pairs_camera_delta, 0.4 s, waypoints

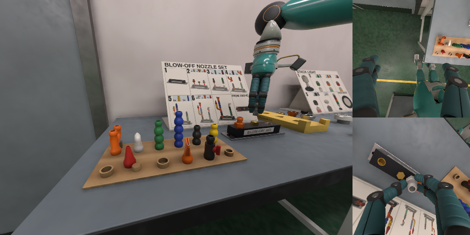R 249 -31 364, -2 98 21, -60 16 -78, 13, tips 0 -16 144, 12 14 146, -12 15 146. L -335 -220 140, 0 97 26, 96 -7 26, 126, tips 0 75 145, 12 -74 147, -12 -74 147. Base. Head -16 15. Camera 162, 0 -97 -26

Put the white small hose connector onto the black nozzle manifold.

R: position x=+69 y=+4 z=+35 rotation rx=+0.2 ry=-17.8 rz=-4.2 grip=-13 thumb thumb_x=+0 thumb_y=+23 thumb_z=-11 index index_x=+0 index_y=-18 index_z=-8 middle middle_x=+0 middle_y=-19 middle_z=-8 | L: position x=+0 y=+0 z=+0 | base forward=+0 left=+0 turn_left=+0.0 | head pan=+0.1 tilt=-0.3
